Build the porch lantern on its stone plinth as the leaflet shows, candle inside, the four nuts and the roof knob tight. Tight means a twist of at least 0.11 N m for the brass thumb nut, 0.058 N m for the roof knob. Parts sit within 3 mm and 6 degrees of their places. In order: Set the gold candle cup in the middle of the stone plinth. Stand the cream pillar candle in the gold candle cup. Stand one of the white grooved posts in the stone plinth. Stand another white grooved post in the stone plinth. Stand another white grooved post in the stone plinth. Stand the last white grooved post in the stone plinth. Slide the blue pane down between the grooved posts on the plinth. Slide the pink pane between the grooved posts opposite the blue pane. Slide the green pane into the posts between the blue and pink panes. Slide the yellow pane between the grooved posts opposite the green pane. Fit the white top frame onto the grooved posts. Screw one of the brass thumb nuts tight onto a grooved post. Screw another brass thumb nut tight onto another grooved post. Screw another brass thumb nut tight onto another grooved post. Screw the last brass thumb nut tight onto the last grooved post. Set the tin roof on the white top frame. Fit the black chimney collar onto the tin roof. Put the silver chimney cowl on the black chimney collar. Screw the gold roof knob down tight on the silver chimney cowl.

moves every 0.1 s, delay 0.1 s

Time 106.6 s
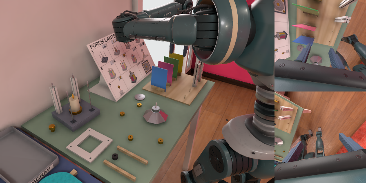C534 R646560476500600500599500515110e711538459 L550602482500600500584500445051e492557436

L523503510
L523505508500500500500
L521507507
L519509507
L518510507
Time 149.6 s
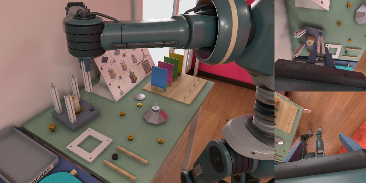C534 R646560476500600500599500515110e711538459 L450598434500600500577500437019e472539363

L500505500
L500505500
L500506500
L500506500
L500505500
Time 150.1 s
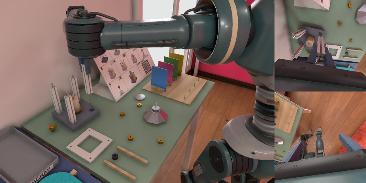C534 R646560476500600500599500515110e711538459 L450601434500600500577500437019e472539363

L500505500
L500505500
L500505500
L500506500
L500506500
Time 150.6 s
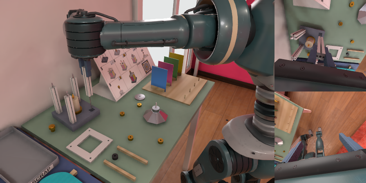C534 R646560476500600500599500515110e711538459 L450604434500600500577500437019e472539363

L501505500
L501505500
L501506500
L500506500e499504501
L501506500
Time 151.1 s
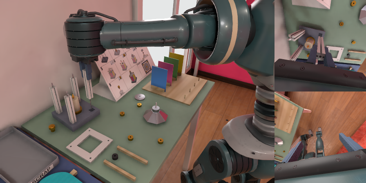C534 R645560476500600500599500515110e711538459 L450607434499600500577500437019e472539363

L501506500
L501507500
L500507500
L500506500
L500506500
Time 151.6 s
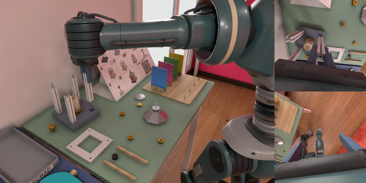C534 R645560476500600500599500515110e711538459 L450611434500600500577500437019e472540364

L500507500
L500507500
L500506500
L500506500
L499506500
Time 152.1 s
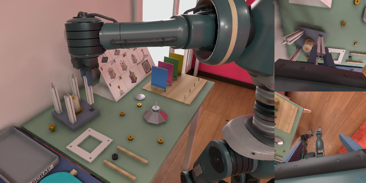C534 R646560476500600500599500515110e711538459 L450614434500600500577500437019e472541365

L499506500
L500507500
L501507500
L501507500
L500507500
